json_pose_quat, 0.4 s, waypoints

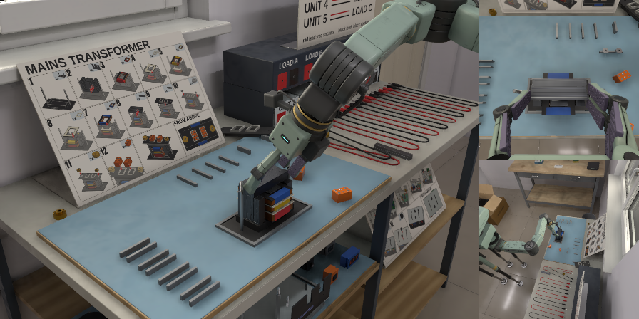R 729 287 103, 50 -7 -86, -14 -99 0, 95. Base. Camera 340 949 512, 51 -74 -44, -82 -57 0
{"arm": {"position": [0.729, 0.287, 0.103], "rotation": [0.019, 0.963, -0.069, 0.260], "gripper": 0.095}, "base": [0.000, 0.000, 0.000]}

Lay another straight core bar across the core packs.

{"arm": {"position": [0.730, 0.286, 0.104], "rotation": [0.020, 0.963, -0.069, 0.260], "gripper": 0.109}}
